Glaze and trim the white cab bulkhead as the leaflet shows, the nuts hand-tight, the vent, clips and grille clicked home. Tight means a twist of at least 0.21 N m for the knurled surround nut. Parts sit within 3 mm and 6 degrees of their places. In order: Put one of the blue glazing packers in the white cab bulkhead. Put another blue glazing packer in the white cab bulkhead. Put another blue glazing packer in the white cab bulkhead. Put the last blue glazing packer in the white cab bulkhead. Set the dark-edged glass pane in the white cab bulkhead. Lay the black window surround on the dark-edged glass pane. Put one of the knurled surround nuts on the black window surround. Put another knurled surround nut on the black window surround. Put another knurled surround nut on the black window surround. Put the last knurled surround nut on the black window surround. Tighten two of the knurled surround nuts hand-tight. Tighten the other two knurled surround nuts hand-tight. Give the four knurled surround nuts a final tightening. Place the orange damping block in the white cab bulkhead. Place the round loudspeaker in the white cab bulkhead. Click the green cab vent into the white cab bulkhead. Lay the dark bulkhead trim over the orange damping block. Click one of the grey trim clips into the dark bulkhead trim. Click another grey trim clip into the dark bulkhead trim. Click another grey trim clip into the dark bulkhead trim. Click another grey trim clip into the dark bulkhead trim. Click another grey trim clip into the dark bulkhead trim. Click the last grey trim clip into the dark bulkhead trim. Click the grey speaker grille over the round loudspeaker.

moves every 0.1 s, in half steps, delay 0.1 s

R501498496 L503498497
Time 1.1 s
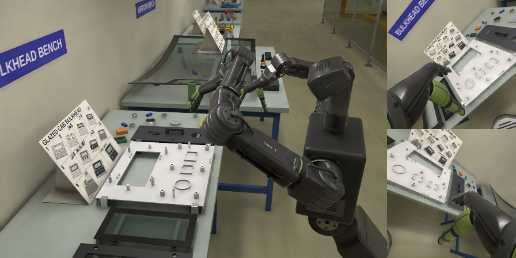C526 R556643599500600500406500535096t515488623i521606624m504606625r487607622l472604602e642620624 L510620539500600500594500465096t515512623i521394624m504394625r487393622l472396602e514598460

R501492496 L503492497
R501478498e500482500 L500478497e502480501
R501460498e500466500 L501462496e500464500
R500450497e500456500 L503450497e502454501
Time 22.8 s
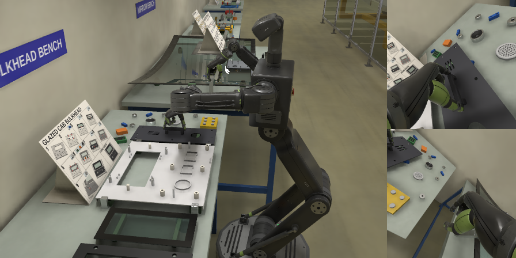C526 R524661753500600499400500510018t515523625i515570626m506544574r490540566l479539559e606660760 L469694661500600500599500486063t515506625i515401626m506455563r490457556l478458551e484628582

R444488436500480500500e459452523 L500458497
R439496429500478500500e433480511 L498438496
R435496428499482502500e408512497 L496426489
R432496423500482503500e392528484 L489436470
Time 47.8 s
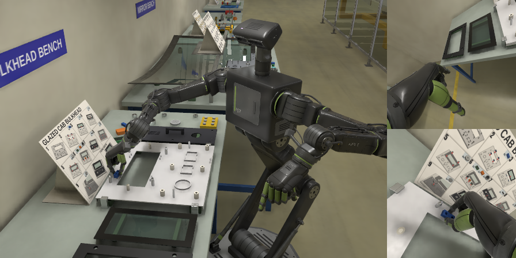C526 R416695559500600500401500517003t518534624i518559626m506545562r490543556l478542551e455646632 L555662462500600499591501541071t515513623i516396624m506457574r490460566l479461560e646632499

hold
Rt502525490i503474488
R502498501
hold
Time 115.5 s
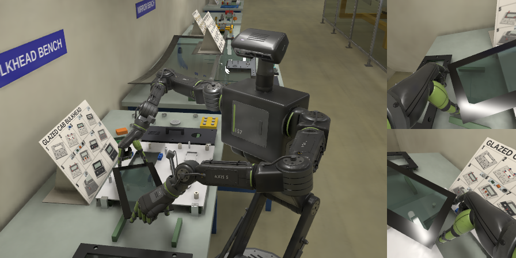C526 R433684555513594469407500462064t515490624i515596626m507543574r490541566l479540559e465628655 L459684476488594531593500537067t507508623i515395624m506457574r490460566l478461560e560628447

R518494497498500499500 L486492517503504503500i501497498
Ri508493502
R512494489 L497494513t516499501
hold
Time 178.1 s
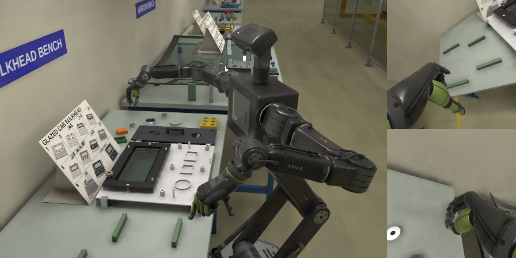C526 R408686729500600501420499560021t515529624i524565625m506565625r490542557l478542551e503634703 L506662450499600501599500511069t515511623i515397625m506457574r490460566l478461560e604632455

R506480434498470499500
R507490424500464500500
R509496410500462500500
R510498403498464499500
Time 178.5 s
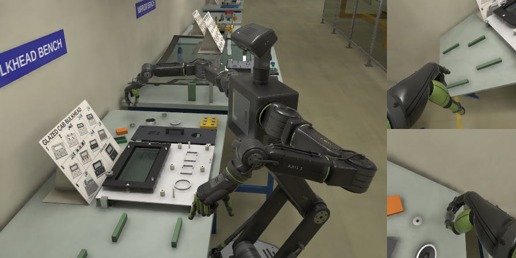C526 R410682714500600501408500540021t515529624i524565625m506565625r490542556l478542551e508631705 L506662450500600501599500511069t515511623i515397625m506457574r490460566l478461560e604632455

R509498400498464499500
R511498401497464500500
R514498401499464502500
R514498401500464500500
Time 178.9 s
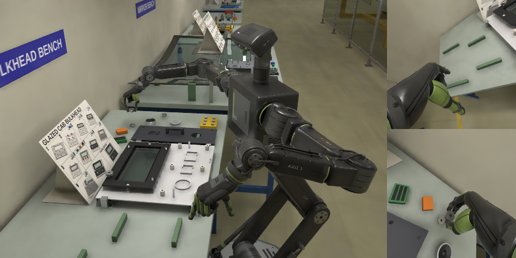C526 R412682692500600500401500514021t515529624i524565625m506564625r490542556l478542551e510630706 L506662450500600501599500511069t515511623i515397625m506457574r490460566l478461560e604632455

R512498400498464499500
R511500401498464499500
R510502403500464500500
R510502403500464500500
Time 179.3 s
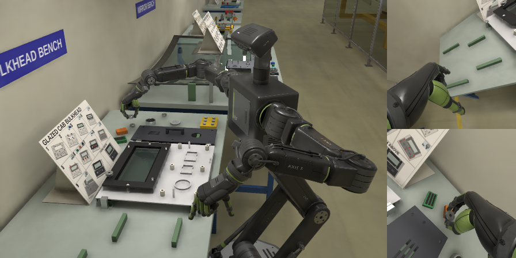C526 R414682670500600500401500486021t515529624i524565625m506564625r490542556l478542551e508631705 L506662450499600501599500511069t515511623i515397625m506457574r490460566l478461560e604632455

R510500406498464499500
R510498403497464500500e466506484
R508496404499464502500
R508494402500464500500
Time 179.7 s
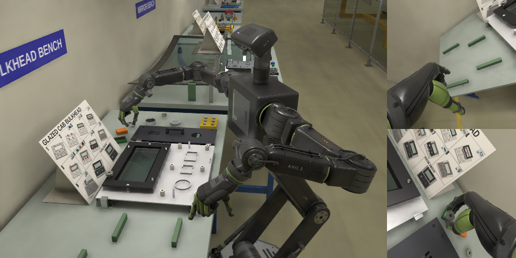C526 R416683649500600500408500460021t515529624i524565625m506564625r490542556l478542551e502634702 L506662450500600501599500511069t515511623i515397625m506457574r490460566l478461560e604633455

R508498402498464499500
R508498402497464500500
R511498401500464500500
R513498405500466500500e451510458
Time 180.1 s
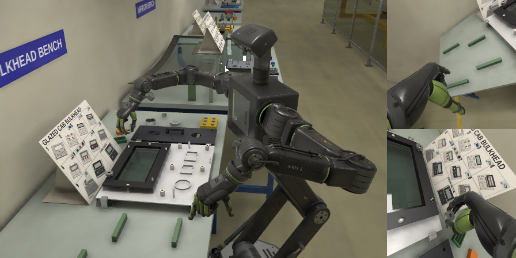C526 R418683627500600500423500436021t515529624i524565625m506564625r490542556l478542551e492637696 L506662450500600501599500511069t515511623i515397625m506457574r490460566l478461560e604633455

R511496417500468500500e456506459
R507504443499476502500e471504472
R505516470e488506487
R503516490498498499500e495508493
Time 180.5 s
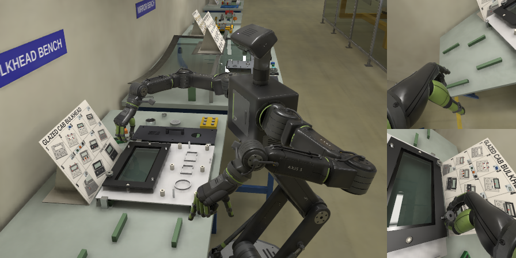C526 R419684611500600500437500422021t515529624i524565625m506564625r490542556l478542551e484639688 L506662450500600501599500511069t515511623i515397625m506457574r490460566l478461560e603633455

hold
hold
R502496501499500502500
hold
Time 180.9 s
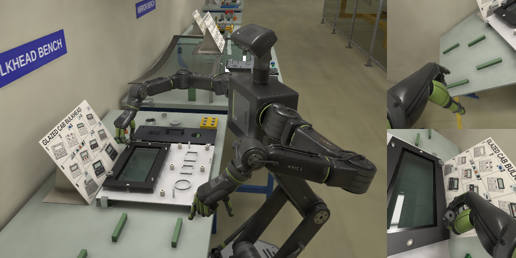C526 R419685610501600500438500422021t515529624i524565625m506564625r490542556l478542551e483640687 L506662450499600501599500511069t515511623i515397625m506457574r490460566l478461560e604633455

hold
Rt500515496i498491498m501492497r500501500
hold
hold
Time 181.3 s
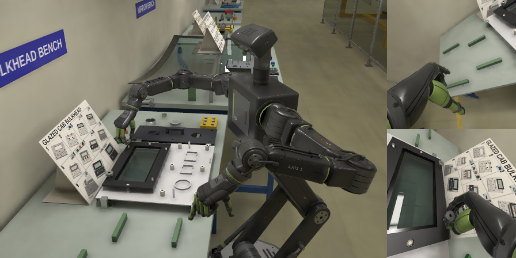C526 R419685610500600499438500422021t515528624i524564625m506564625r490543556l478542551e483640687 L506662450500600501599500511069t515511623i515397625m506457574r490460566l478461560e604633455

hold
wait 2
R502500504
hold
Rt502516496
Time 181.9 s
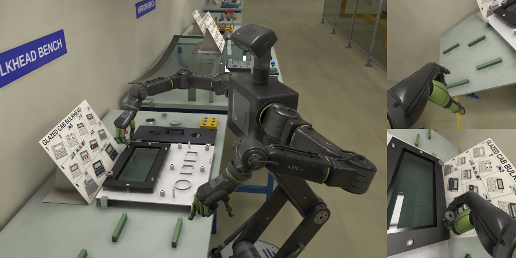C526 R419685610500600499438500422021t514528624i524564625m507564625r490543556l478542551e483640687 L506662450500600501599500511069t515511623i515397625m506457574r490460566l478461560e604633455

hold
hold
hold
R503498505
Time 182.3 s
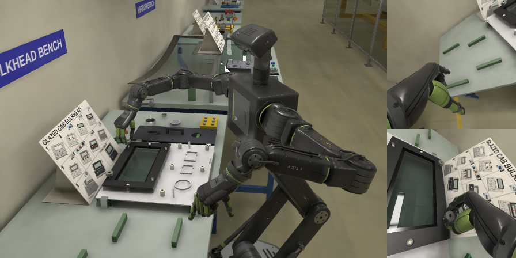C526 R419686611500600499438500422021t515528624i524564625m507564625r490543556l478542551e483640687 L506662450500600501599500511069t515511623i515397625m506457574r490460566l478461560e604633455

R506502508
R505506507
R502508504
R500508503
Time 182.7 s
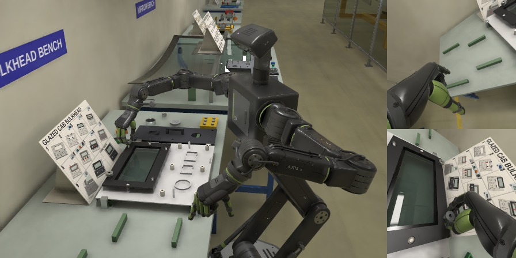C526 R420686612500600499438500422021t515528624i524564625m507564625r490543556l478542551e484640688 L506662450500600501599500511069t515511623i515397625m506457574r490460566l478461560e604633455

R502508501
R503506500
hold
R504500501
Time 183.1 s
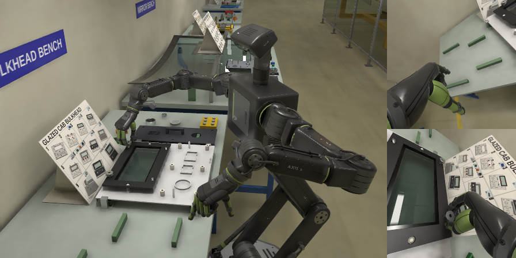C526 R420688612500600499438500422021t515528624i523564625m507564625r490543556l478542551e484640688 L506662450500600501599500511069t515511623i515397625m506457574r490460566l478461560e604633455

R505498504
R502498507
R499500507
R499500504
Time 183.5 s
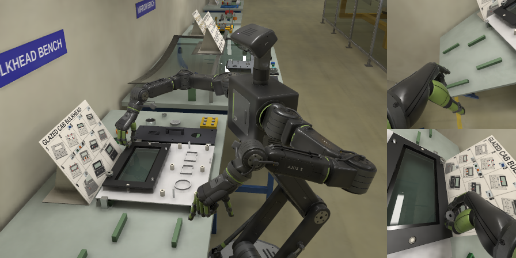C526 R420688612500600499438499422021t515528624i524564625m507565625r490543556l478542551e484640688 L506662450500600501599500511069t515511623i515397625m506457574r490460566l478461560e604633455

R499498502
R500498500
R503500500
R503502503
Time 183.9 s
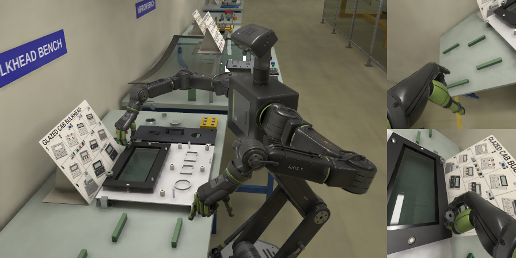C526 R420689612500600499438500422021t515528624i524564625m507564625r490543556l478542551e484641688 L506662450499600501599500511069t515511623i515397625m506457574r490460566l478461560e604633455

R502502504
R500502506
R500502506
hold
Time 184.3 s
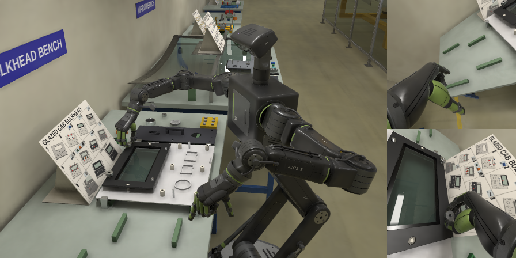C526 R420689611500600499438500422021t515528624i524565625m507565625r490543556l478542551e484641688 L506662450500600501599500511069t515511623i515397625m506457574r490460566l478461560e604633455

hold
R502502504503534500500
R502502504503566500500e503516500
R502502504500582500500e499542489
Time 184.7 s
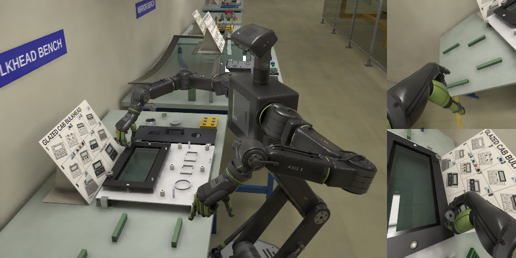C526 R420689612500600500426500433021t515529624i524565625m507565625r490543556l478542551e484641688 L506662450499600501599500511069t515511623i515397625m506457574r490460566l478461560e604633455

R502504504500594500500e487548473
R500504506500588500500
R502502504500550500500
Rt502516495m499493498
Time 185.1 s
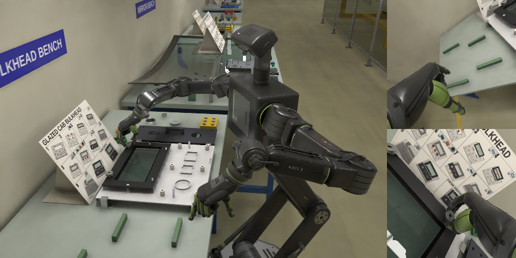C526 R420690611500600499401500488021t515528624i524565625m507564625r490543556l478542551e482649683 L506662450499600501599500511069t515511623i515397625m506457574r490460566l478461560e604633455

hold
hold
R500498503500500500500
hold
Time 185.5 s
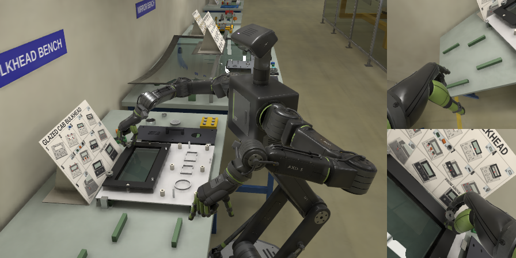C526 R420689612500600499400500490021t516528624i524565625m506564625r490543556l478542551e481649682 L506662450499600501599500511069t515511623i515397625m506457574r490460566l478461560e603633455

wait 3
Rt500516495
hold
hold
Rt500513497i499493498m500495499
R502500504t500505499i500497499m500498499
Rt500499500i500501500m500501500
R502502504t500497500i500503500m500503500
Rt500495500i499505500m500505500
Rt499489500i500512500m500512500r500500503l500499501
R502498501500500500500t499492500i500510500m500510500r500499504l501498505
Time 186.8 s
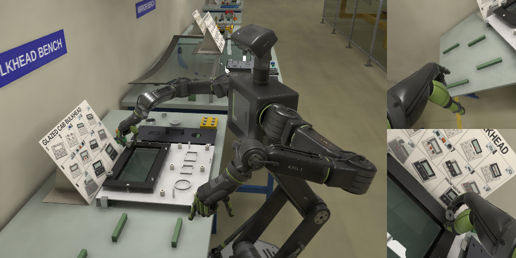C526 R420690612500600499400500490030t516524624i524569625m506568625r490543556l478542551e481649682 L506662450500600501599500511069t515511623i515397625m506457574r490460566l478461560e603633455

Ri500506500r500496505l500498504
Ri500501500r500498505l501498504
Ri500499500r500501504l500499505
Rr500501503
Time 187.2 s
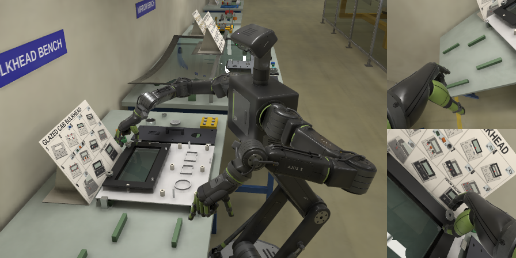C526 R420690612500600500400500490045t515517624i524578626m506577625r490540562l478539556e481649682 L506662450500600501599500511069t515511623i515397625m506457574r490460566l478461560e603633455

Rr500500502l501500502
R502496501l501500501
R502494501r500499501
R502490504
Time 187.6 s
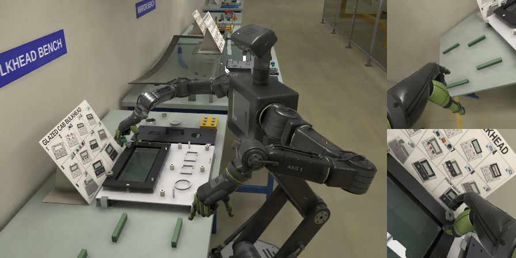C526 R420690612500600500400500490045t515517624i524577626m506577625r490541565l479539559e481649682 L506662450500600501599500511069t515511623i515397625m506457574r490460566l478461560e603633455

R499482520
R496474541
R494478569500490500500
R490488589500480500500
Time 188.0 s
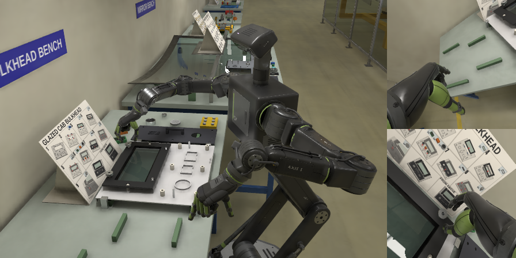C526 R419686617500600500401500489045t515517624i524577626m506577625r490540566l479539560e483647685 L506662450500600501599500511069t515511623i515397625m506457574r490460566l478461560e603633455

R489494602500478500500
R488492606500480500500
R490494607500482500500
R489496604500482500500
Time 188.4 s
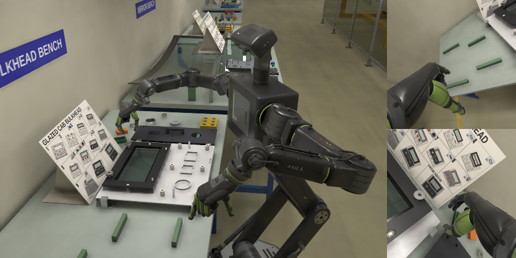C526 R416685640500600500404500474045t515517624i524577626m506577625r490540566l479539560e495641697 L506662450499600501599500511069t515511623i515397625m506457574r490460566l478461560e604633455

R490498607500480500500
R488498609500480500500
R485500606502482501500
R484500605502482501500
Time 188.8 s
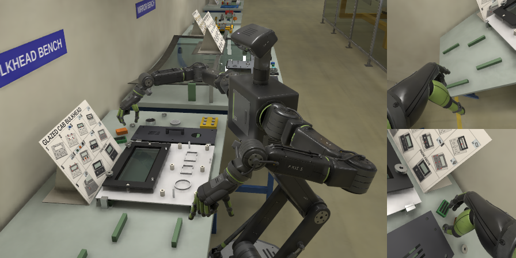C526 R414684663500600500408500460045t515517624i524577626m506577625r490540566l479539560e504636703 L506662450499600501599500511069t515511623i515397625m506457574r490460566l478461560e604633455

R485500606500480500500
R485502606500480500500
R488506600502478501500
R492514596502478501500
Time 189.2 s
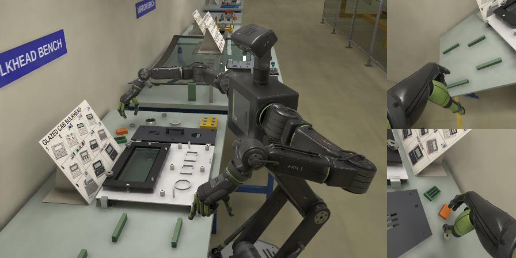C526 R410685686500600500415500448045t515517624i524577626m506577625r490540566l479539560e504636703 L506662450499600501599500511069t515511623i515397625m506457574r490460566l478461560e604633455

R494538574502486501500
R498566548e478518486
R500564524
R501544508
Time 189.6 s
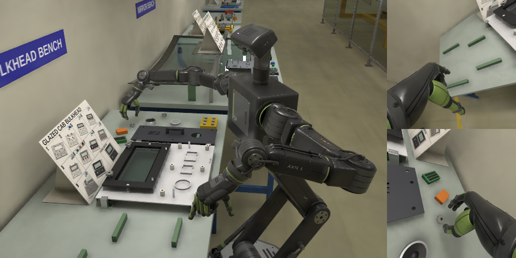C526 R409695700500600500420500440045t515517624i524577626m506577625r490540566l479539560e499640700 L506662450500600501599500511069t515511623i515397625m506457574r490460566l478461560e604633455

R502522501
R503506500
hold
hold
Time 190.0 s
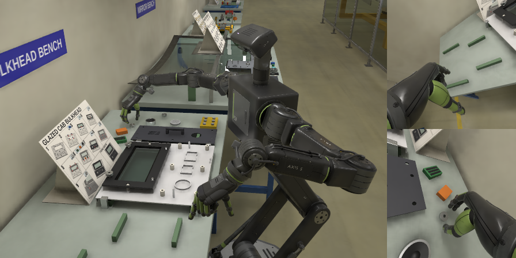C526 R409700701500600500420500441045t515517624i524577626m506577625r490540566l479539560e498642699 L506662450499600501599500511069t515511623i515397625m506457574r490460566l478461560e603633455

hold
hold
hold
R500498497
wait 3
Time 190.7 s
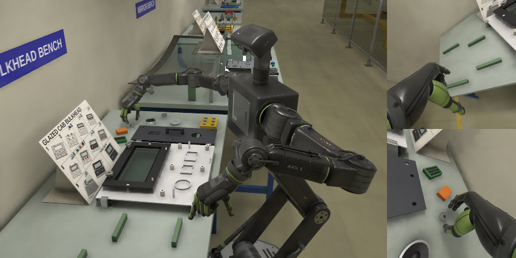C526 R409700701500600501420500441045t515517624i524577626m506577625r490540566l479539560e498642699 L506662450499600501599500511069t515511623i515397625m506457574r490460566l478461560e603633455

R502510494498498499500
R502522491
R501526493
R503522497
